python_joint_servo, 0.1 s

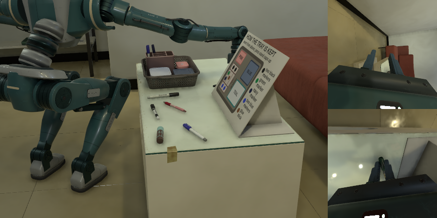R joints 46 60 -34 35 -128 95 11, 353 -687 433, -30 -7 -95, -66 -71 26, 14. L joints 111 104 -134 118 165 -13 -31, 440 352 581, 80 -51 -30, 0 -51 86, 38. Torso joints 3. Base. Camera -1260 -1155 988, 82 43 -38, 45 -89 -4
right.servo_j([0.811, 1.050, -0.590, 0.609, -2.234, 1.664, 0.188])
right.gripper.move(0.014)
left.servo_j([1.936, 1.813, -2.343, 2.068, 2.877, -0.220, -0.537])
left.gripper.move(0.038)
torso.move(0.003)
base.move(0.000, 0.000, 0.000)

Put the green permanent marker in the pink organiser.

right.servo_j([0.690, 1.162, -0.520, 0.877, -2.110, 1.738, 0.263])
right.gripper.move(0.008)
